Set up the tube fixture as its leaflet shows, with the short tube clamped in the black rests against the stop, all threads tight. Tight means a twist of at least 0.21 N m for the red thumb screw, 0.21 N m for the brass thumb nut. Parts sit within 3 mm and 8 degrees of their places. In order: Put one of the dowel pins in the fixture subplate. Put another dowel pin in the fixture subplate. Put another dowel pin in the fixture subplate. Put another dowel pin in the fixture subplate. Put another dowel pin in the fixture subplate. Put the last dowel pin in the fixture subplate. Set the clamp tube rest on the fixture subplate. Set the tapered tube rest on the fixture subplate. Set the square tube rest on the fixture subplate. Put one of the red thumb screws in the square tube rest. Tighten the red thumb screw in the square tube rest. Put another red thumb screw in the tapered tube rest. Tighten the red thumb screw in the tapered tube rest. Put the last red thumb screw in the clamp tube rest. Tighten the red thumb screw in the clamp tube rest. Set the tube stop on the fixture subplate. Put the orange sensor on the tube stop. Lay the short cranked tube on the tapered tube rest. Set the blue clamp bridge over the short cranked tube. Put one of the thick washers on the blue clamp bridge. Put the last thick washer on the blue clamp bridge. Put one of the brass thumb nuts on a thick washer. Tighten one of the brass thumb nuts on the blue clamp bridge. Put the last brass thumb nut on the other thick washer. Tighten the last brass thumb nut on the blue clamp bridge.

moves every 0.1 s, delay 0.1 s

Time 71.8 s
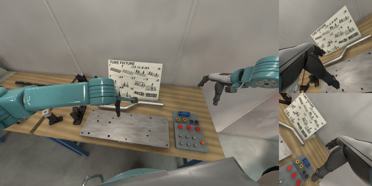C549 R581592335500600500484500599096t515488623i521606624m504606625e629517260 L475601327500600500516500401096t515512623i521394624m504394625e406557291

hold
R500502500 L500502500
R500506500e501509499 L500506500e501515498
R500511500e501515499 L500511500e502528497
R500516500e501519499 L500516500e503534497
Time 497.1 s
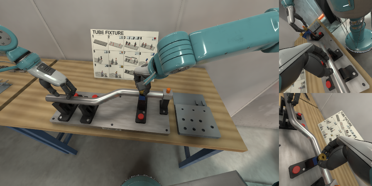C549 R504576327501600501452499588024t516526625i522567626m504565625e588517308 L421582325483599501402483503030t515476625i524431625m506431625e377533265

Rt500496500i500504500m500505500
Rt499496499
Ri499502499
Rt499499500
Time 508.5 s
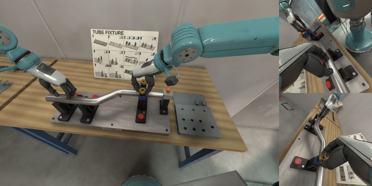C549 R503577326501600501415501553021t516529624i522565626m505564625e596520305 L421582325483599501402483503031t515476625i524430625m507431625e377534265

R500500502501543501500t501503499i500496499m500499500
R500500501501527500500t500501500i500499500m500500499
R500501501500512500500t500500499i500501500m500501500
Rt500499500i500502500m500502500
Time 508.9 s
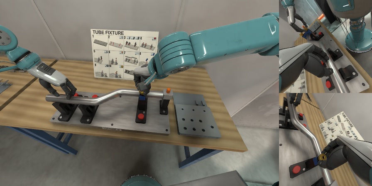C549 R503577326501600501451499587022t516527625i522565626m505564625e589519308 L421582325483599501402483503031t515476625i524430625m507430625e377534265

Rt500499500i500503500m500503500
Rt500498500i500503500m500504500 Lm499499501
R500500501500500500500t500496500i500506499m500505500
Ri499504499
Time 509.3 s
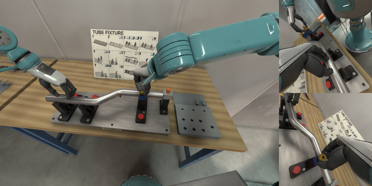C549 R503577327501600501453499588029t516524624i522569626m504568625e588519309 L421582325483599501402483503031t515476625i524430625m506431625e377534265

R500501500500496500500t500498500 Lm500499500
R500501500499478499500m500501500
R500501500499460499500i500499500e524506490 Le500500500
R500500501500454500500
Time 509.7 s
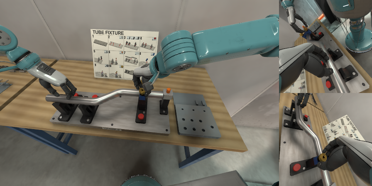C549 R504577326502600500435501576034t515522624i521572625m504570625e591520308 L421582325483599501402483503031t515476625i524430625m506430625e377534265

R500499502500456501500 Li500497501
R499499502499458501500t500501500
R499500502499457500500e498523506
R499500501500456500500e487535512
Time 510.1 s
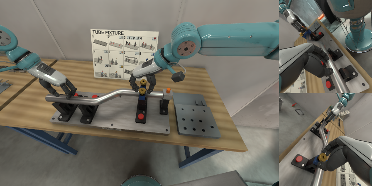C549 R503577327501600501402501521033t516522624i521571625m504571625e597524306 L421582325483599501402483503031t515476625i524431625m506430625e377534265

R500501501500452499500 Lm501500500
R500501501500448499500
R499501500500446500500
R499501500499446499500t500502500i500498500m500499500
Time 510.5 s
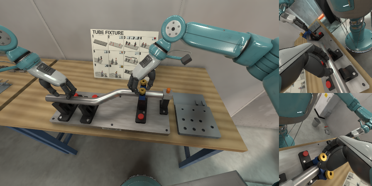C549 R504577327501600501413501450032t516523624i521571625m504571625e588536311 L421582325483599501402483503031t515476625i524431625m507430625e377534265

R499501501500445499500t500505500i500495500m500495500
R499501501500445499500i500495500e447496509 Lm499500500
R499501500501445498500t499505500i500495500m500495500e449489505
R500500501501447498500t500504499i500497499m500499500
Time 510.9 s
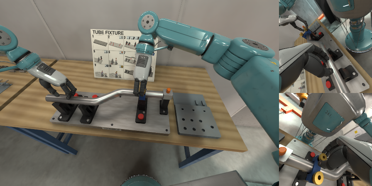C549 R503577326499600500486500401024t516527625i521566626m504566625e563537317 L421582325483599501402483503031t515476625i524431626m506430625e377534265

R500500501501466498500t501518494i499488496m500496498
R499500501501491498500t503530488i499481493m500492496
R500500501502519499500t502530488i499481493e513496501
R500500501502540499500i499480493m500492497
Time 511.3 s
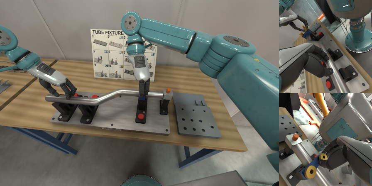C549 R503577326500600500511500401019t517530624i521565625m504563624e556536317 L421582325483599501402483503030t515476625i524431626m506430625e377534264

R500499501501550500500t501527490i499481494m500493498
R499499501501552500500t501520494i500486496m500496499e548500494
R499500501501553500500t501517495i500488496
R499500501500553501500t501516495i499489496m501497499
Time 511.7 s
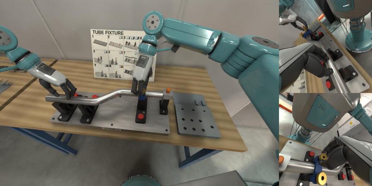C549 R503577326502600501442502419019t515530624i522565625m504564624e572537316 L421582325483599501402483503030t515476625i524431626m506430625e377534265

R500500501500552502500t501515495i499490497e545493485
R500500502501552501500 Li500496500
R499500502501550501500m500497499
R499500502500547501500i498489497
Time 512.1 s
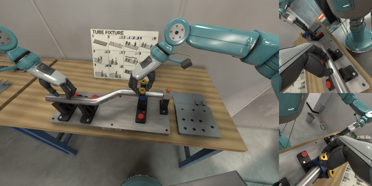C549 R504577326502600501401502483020t515530624i522565625m505564624e591533310 L421582325483599501402483503031t515476625i524431625m506430625e377534265

R500500502500545501500e511480491
R500500502500545501500t502516495i499488496m500496499 Lm501500501
R500500502500545500500t502517495i499488496e496496502
R500500502500548500500e484503509
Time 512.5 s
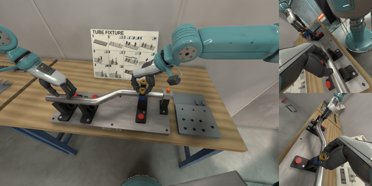C549 R503577326501600501416501555020t515530624i522565625m504564625e596526306 L421582325483599501402483503031t515476625i524430625m506431625e377534265

R500500502501547500500t501512497i499492498m500497499 Li500497501
R500500502501532500500t500503499i500498499m500499499
R500500502501511500500t500499500i500501500m500501500
R500500502500482500500t500499500i500502500m500502500 Li500497501
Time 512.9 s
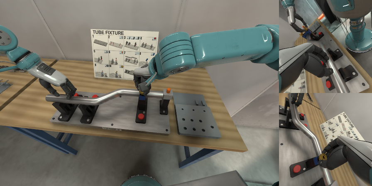C549 R503577326501600501450500586021t515528624i522565625m504564624e590526310 L421582325483599501402483503030t515476625i524430625m507431625e377534265

R500501501499460499500t500499499i500502500m500503500 Lm500499500
R500501501499452500500t499499499i500503500m500503500e523503489
R499500501499452500500t499497500i500504500m500504500 Li500497501m500498500
R499499501499453500500
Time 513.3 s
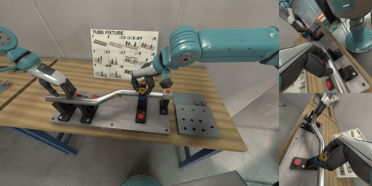C549 R504577326502600501412501548026t516526624i522569625m504567624e596528307 L421582325483599501402483503030t515476625i524431625m507431625e377534265

R499499502499454501500
R499500502499454501500t500498500m500501501
R499501501499450500500m500501501
R499501500500447500500
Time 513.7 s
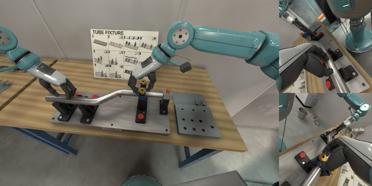C549 R504577327501600501402502480032t515524624i522571625m504570625e594533308 L421582325483599501402483503031t515476625i524431625m507430625e377534265

R499500500500446500500
R499500501500445499500t500503500i499496500m500496500 Lm499500501
R499501501500445499500t500504500i499495500m500495500e449499511
R499501501500446498500i500495500m500495500
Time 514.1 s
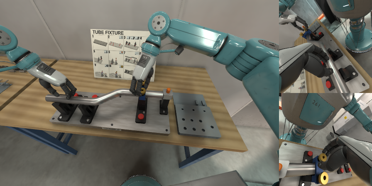C549 R503577326500600501447501415029t515524624i521569625m504568625e577538315 L421582325483599501402483503030t515476625i524431625m506430625e377534265

R500500501501446498500t500503501i500495500m500496500e451482503
R500500501501453499500t500503500e460472500
R500500501501476499500t500501500i500498500e481477498
R500501501500496499500t501515495i499490496m500495497 Lm501499500
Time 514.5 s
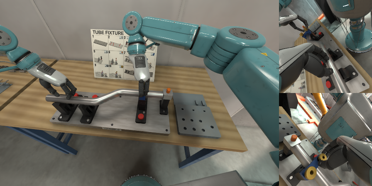C549 R503577326500600501514501401023t516527625i521565626m504564625e558532317 L421582325483599501402483503030t515476625i524431626m506431626e377534265

Rt502527490i499482493m500492496
Rt502525491i499484494
Ri500483494m501492497
Rt501523492
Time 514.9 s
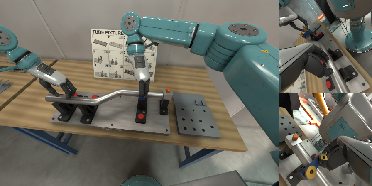C549 R503577326501600500514500401019t516529624i521564625m504562624e556530317 L421582325483599501402483503030t515476625i524431625m507431625e377534265

R500500501501507500500t501521493i499485495m501493498
R500500501501526500500t501520494i498486496e521497500
R500500501500544500500t501517494i498488496m500494498
R500500501500551501500t501515496i499489497e546498496
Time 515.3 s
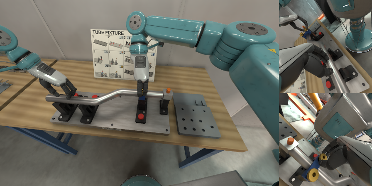C549 R503577327501600501488502401019t515529624i521564625m504563625e560529317 L421582325483599501402483503031t515476625i524431625m507431625e377534265

R499500501500552501500t501513496i500490497m500495498
R499500502501553501500t501512497i500491498e547493489 Lm500499500
R500500502501553501500t501512497m501496499
R500500502500553501500e542485482
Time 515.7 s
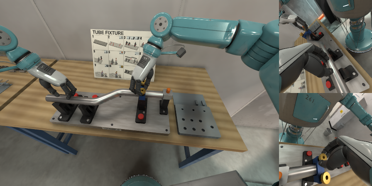C549 R503577326502600502422502438020t515529624i522565625m504563625e580528314 L421582325483599501402483503030t515476625i524431625m507430625e377534265

R500500502500551501500t502511497
R500500502501546501500t502510497i499492497e522471482
R500500502501541501500t501509498i499493498e511463483
R500500502501538501500m500497499
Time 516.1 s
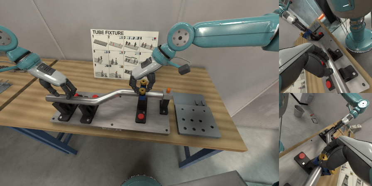C549 R503577326502600501400502504020t515528624i522564625m505563625e593519306 L421582325483599501402483503031t515476625i524431625m507430625e377534265

R500500501501536501500t501512497i499491498m500496499
R501501501500535500500i499491497m500496498e494483495
R500501501500538500500e495502504 Lm499500500
R500501501500544500500t501511497i499492497e487507510
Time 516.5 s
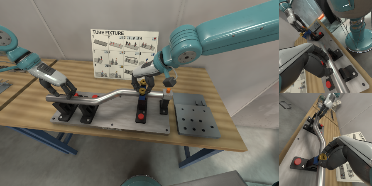C549 R503577326502600501416501555020t515529624i522564625m504563625e592506302 L421582325483599501402483503031t515476625i524431625m507430625e377534265

R500500502501541501500t501506499i499495499m500498500 Lm500501500
R500500502501526501500t500501500i500499500m500499500
R500500501500505500500t500499500i500501500m500501500
R500501501499480499500i500502500m500502500e513503496
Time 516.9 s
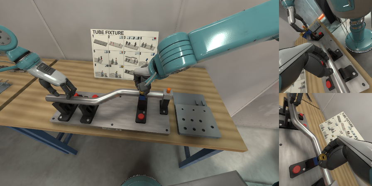C549 R503577326501600501450499586022t515527624i522565625m504563625e586507305 L421582325483599501402483503030t515476625i524431625m506431625e377534265

R500501501499463499500t500499500i500502500m500503500e521503492
R500501501499458500500t500498500i500503500m500503500
R500500501500460501500t500496500i500505500m500506500
R499500501500462501500t500497500
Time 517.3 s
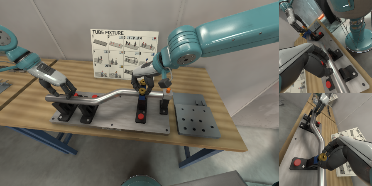C549 R504577326502600501414501551027t515525624i522568625m504567625e592509303 L421582325483599501402483503030t515476625i524431625m506431625e377534265

R499500501500461500500i499502500e505538511
R499500501500459500500e499549515
R501501501499455499500e489545516
R500501501499450499500
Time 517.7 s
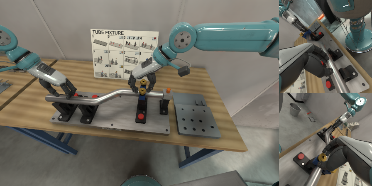C549 R503577327501600501400501495033t515523624i521571625m504571625e595524306 L421582325483599501402483503030t515476625i524431625m506431625e377534264

R499501501499447499500
R499500501500446500500 Li500496501
R499501500500445500500t500506500i500495500m500495500e452504514
R499501500500445499500
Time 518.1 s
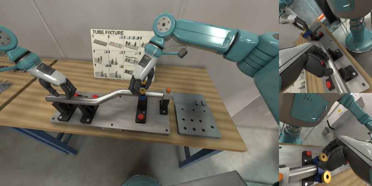C549 R504577327500600501433500426033t515523624i521571625m504571625e581534314 L421582325483599501402483503030t515476625i524431625m506431625e377534265

R499501501501445498500i500495500m500495500
R499501501501445498500t500503499m500499499e448493503
R499500500501457498500t501515496i500490497m500496498 Li500496500
R499500501501481498500t502527490i499483494m500492497
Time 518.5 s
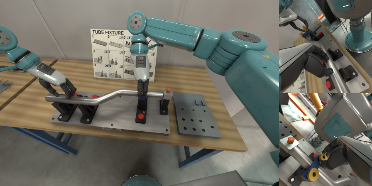C549 R503577326500600500512500401022t516528624i521565625m504565624e557533317 L421582325483599501402483503030t515476625i524430625m506431625e377534265

R500500501501508499500t502531488i499481493m500491497e505495500
R500500501502532499500i499481493
R500500500502547499500t502528489i499482494 Li500496501
R499500501501552500500t502525491i499484495m501493498e547499495 Lm500499501
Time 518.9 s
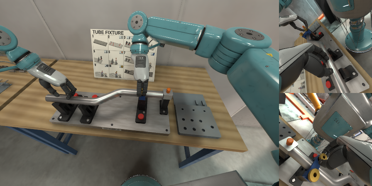C549 R504577326501600501475502403019t516530624i521565625m504563624e566533317 L421582325483599501402483503030t515476625i524430625m506431625e377534264

R499500501500552501500t502523492i499486495m501494498
R499500501500552501500t501520494i500487496m500495499e548494488
R499500501501553501500t501517495i500489497m500496499
R499500502501553501500t501515495i500490497 Li500496502
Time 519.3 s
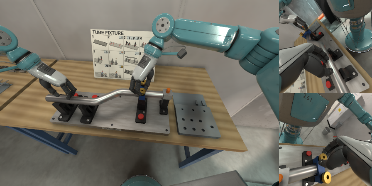C549 R503577326502600501419502441019t515530624i521565625m504564625e581532314 L421582325483598501402483503030t515476625i524431625m506431625e377534265

R500500502500550501500t501513496i499492498m500497499e532481483
R500500502500546501500t501512497m500498499 Lm500498500
R499500502500543501500m500497499
R499500502500542501500 Lm500499500
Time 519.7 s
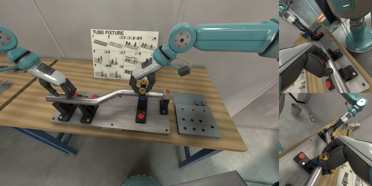C549 R503577326501600501401501517020t516529624i522565625m504564625e596522306 L421582325483599501402483503031t515476625i524431626m506430625e377534265

R500500502500541501500t501513496 Lm500501500
R500500501500542500500e492496503 Li501496500
R500500502500546500500
R500500502501544501500t500508498i499494498m500498499
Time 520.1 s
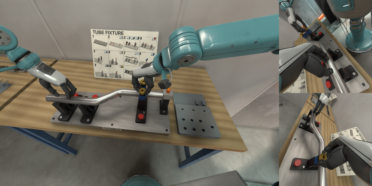C549 R504577326501600500424501565020t516530624i522565625m504564625e595518305 L421582325483599501402483503031t515476625i524431626m506430625e377534265

R499500502501529501500t500502500i500499500m500499500
R500500502500514500500t500499500i500501500m500501500
Rt500499500i500502500m500502500 Li500497501
R500501501500501500500t500499500i500502500m500503500
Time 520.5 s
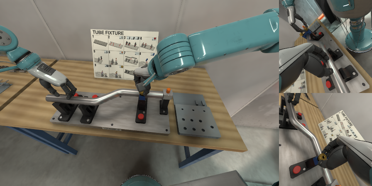C549 R503577327501600501453500588024t516527625i522567626m504565625e587516308 L421582325483599501402483503030t515476625i524431625m506431625e377534265

R499501501t500499500i500503500m500503500
Rt500496499i500504500m500505500
Rt500496499
R500501500500497500500t499497500
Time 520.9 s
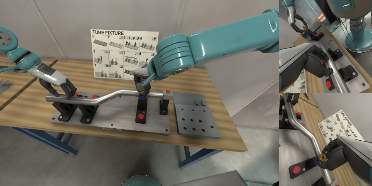C549 R503577327501600501453499588030t516524624i522570626m504569625e587516308 L421582325483599501402483503030t515476625i524431625m506431625e377534265

R500501500499480499500 Li499496501
R500501500499461499500e523508491
R500500501499455500500
R500499502500457501500t500501500
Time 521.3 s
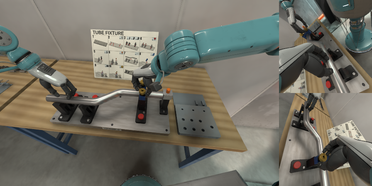C549 R503578327502600501424501565034t515522624i522571626m504571625e592519306 L421582325483599501402483503030t515476625i523431626m506431625e377534265

R499500502500459501500
R499500502500459500500e500520505 Li500496500
R499500501500458500500e491533511
R500501501499455499500e484538514
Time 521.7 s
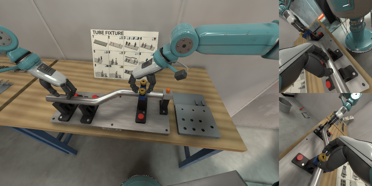C549 R503577327501600501400501509033t515523624i522571626m504571625e596524306 L421582325483599501402483503030t515476625i523431625m506431625e377533265

R500501501499450499500 Li501496501
R499501500500446499500 Lm500499500
R499500500500445500500e457506515
R500501501500445499500t500505500i499494500m500496501
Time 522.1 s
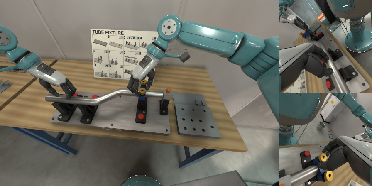C549 R503577326501600501421501439033t515523624i522571626m504571625e585536312 L421582325483599501402483503030t515476625i524430625m506431625e377534264

R500501501500445498500
R499501500500446498500t500505500i500494500m500495500e448495506
R499500500501446499500t500503499i500497499m500499499e451488503
R500500501501459499500t501515496i500490497m501496498
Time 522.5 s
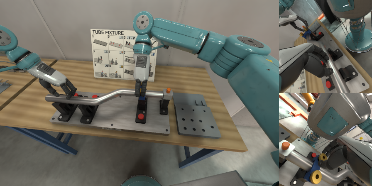C549 R503577326500600500489500401024t515527625i521566626m504566625e565537317 L421582325483599501402483503031t515476625i524430625m506430625e377534265

R500500501501483498500t503527490i499483494m501492497
R500500501501510498500t503532487i499480492m500491496 Li500497501
R500500501502534499500i499479492m500492497e527499500
R500500501502548500500t502529489i499480493
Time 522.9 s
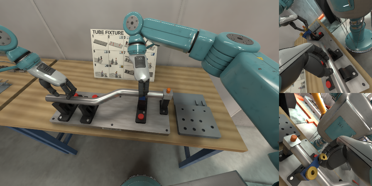C549 R503577326500600500501500400019t516530624i521564625m504563624e558535317 L421582325483599501402483503031t515476625i524431625m506430625e377534264

R500500501501552500500t502527490i499481494e548500495
R499500501500553500500t503524491i498484494m500494498 Li499497502
R499500501500553501500t503521493i498486496m500495499e549496488
R500500501501553501500t503517494i498488496m500496499
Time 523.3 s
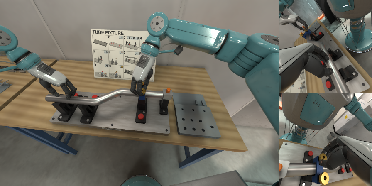C549 R503577326502600501431502428019t515530624i522564625m504563624e576535315 L421582325483599501402483503030t515476625i524431626m506430625e377534265

R500500502501552501500t502515495i499490497m501497499 Li500496501
R499500502500550501500t502512496i500491497m501497499e532484484 Li500495500
R499500502500547501500t501512497m500498499
R500500502500544501500
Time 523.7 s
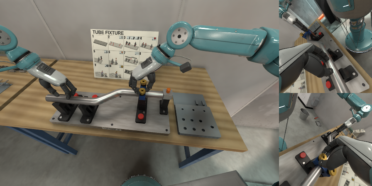C549 R503577326501600501400501495020t515529624i522565625m504564624e593531309 L421582325483599501402483503030t515476625i523431626m506430625e377534265

R500500501500543501500t501516496i499489497m500497499 Li501496500
R500500501500542500500t502518495i498488497m500496499e498490499
R500501501500545500500e489501506
R500501502501549500500t502515495i499488496
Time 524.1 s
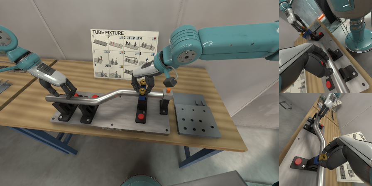C549 R503577326501600501422501563019t515530624i521565626m504564625e595524307 L421582325483599501402483503031t515476625i524430625m506431625e377534265

R500500502501541501500t501507498i500494498m500498499 Li500496501
R500500502501523501500t499500500i501500500m500501500
R500501502500496500500t499500500i500501500m500502500
R500501502499469499500t500499500i500502500m500502500 Li500497501
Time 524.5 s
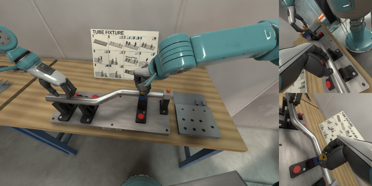C549 R503577326501600502450499586022t515528624i522566626m504564625e589523309 L421582325483599501402483503031t515476625i524430625m506430625e377534265

R500501501499455499500t500499500i500503500m500503500e525505489
R500500501499453500500t500498500i500504500m500504500
R499499501499454500500t500496500i499504500m500504501
R499500501499456501500m500503501
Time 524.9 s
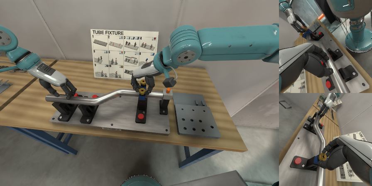C549 R504578326502600501409502541028t515526624i522570626m504568625e596526306 L421582325483599501402483503031t515476625i524431625m506430625e377534265

R499500502499457501500i499501500e491525508
R499500501500454500500
R499501501500449500500i500499500m501501500
R499500501500446500500
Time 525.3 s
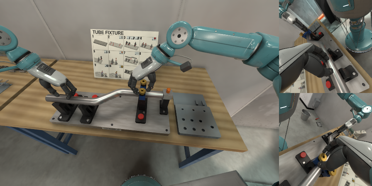C549 R504577327501600501406501465032t515523624i521571626m504570625e590536311 L421582325483599501402483503031t515476625i524431625m506430625e377534265

R499501501499445499500
R499501501500446499500t500505500i500494500m500495500 Li500496502
R499501500500446499500e449497510
R499501501500445499500t500505500i500494500m500495500e449489506
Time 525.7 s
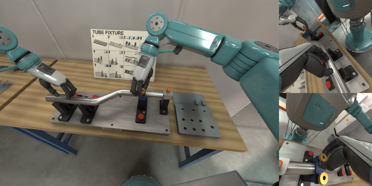C549 R503578326500600501451500413028t515525624i521568626m504568626e575539315 L421582325483599501402483503030t515476625i524431626m506430625e377534265

R499500501501445498500t500503499i500497499m500499499e451477502 Li500496501
R499500501501459498500t501515496i500490497m500496498e466473498
R500500501501484498500t502526491i499482494m500493497 Li500495500
R501500502501499499500t502530489i499480493m500492497e499491499
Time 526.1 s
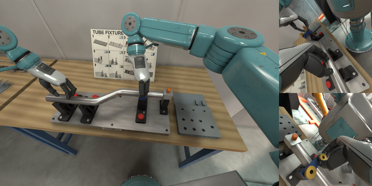C549 R503578326500600500515500401020t516529624i521564625m504563624e556531317 L421582325483599501402483503030t515476625i524431626m506430625e377534265

Rm500493498
R500500501501501499500t502525491i499482494m500494498
Rt501517495i499488496m500496499
Rt501514496i499490497m500497499
